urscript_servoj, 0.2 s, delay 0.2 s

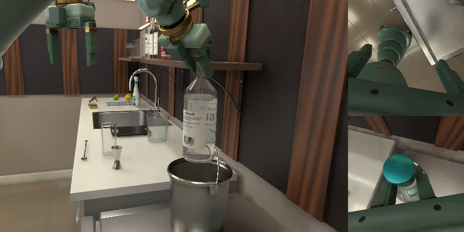R joints -21 136 29 107 103 -60 84, 552 -354 471, 68 -19 -71, -26 -96 0, 30. L joints 125 -6 -88 65 164 -126 119, 406 -81 490, 0 0 -100, 0 -100 0, 110. Torso joints 437. Camera -58 -593 502, 87 44 -21, 46 -89 2
servoj([-0.3644, 2.3663, 0.5013, 1.8600, 1.7961, -1.0512, 1.4663]) # right
rq_move(186) # right
servoj([2.1739, -0.0984, -1.5420, 1.1341, 2.8632, -2.2066, 2.0730]) # left
rq_move(0) # left
set_torso([0.437])

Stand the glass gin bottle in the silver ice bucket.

servoj([-0.5342, 2.4149, 0.6866, 1.7533, 1.7929, -1.1365, 1.5168]) # right
rq_move(255) # right
servoj([2.1709, -0.0936, -1.5411, 1.1451, 2.8580, -2.2004, 2.0749]) # left
set_torso([0.439])
